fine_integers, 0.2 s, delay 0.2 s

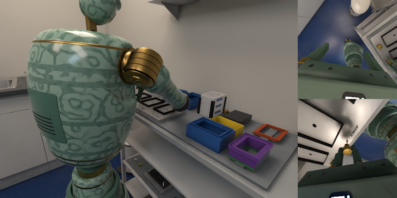R 382 6 84, -9 24 -97, -92 -38 -1, 26. L 380 345 218, 0 0 -100, 29 -96 0, 110. Base. Camera -361 -533 400, 80 50 -33, 53 -85 1
38218,578,8406,-24780,16504,3161,2630,38012,34519,21848,-31052,-4558,-74,11000,0,0,0

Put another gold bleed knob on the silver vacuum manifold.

38196,587,7996,-24830,16517,3075,1330,38012,34528,21844,-31054,-4561,-77,11000,-10,3,0
